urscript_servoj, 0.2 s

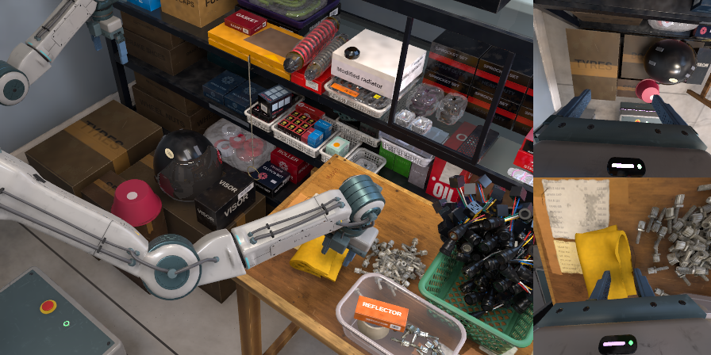R joints 34 50 53 51 -100 -35, 557 -698 33, 4 19 -98, 15 -97 -18, 41. L joints 48 0 68 0 -116 0, 725 239 81, 0 0 -100, 0 -100 0, 110. Torso joints 633. Camera -96 -1052 977, 55 46 -70, 64 -77 -1
servoj([0.5993, 0.8795, 0.9246, 0.8850, -1.7515, -0.6091]) # right
rq_move(161) # right
servoj([0.8394, 0.0007, 1.1806, -0.0003, -2.0167, -0.0012]) # left
rq_move(0) # left
set_torso([0.633])

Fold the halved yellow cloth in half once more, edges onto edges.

servoj([0.6403, 0.8809, 0.9248, 0.8672, -1.7892, -0.6042]) # right
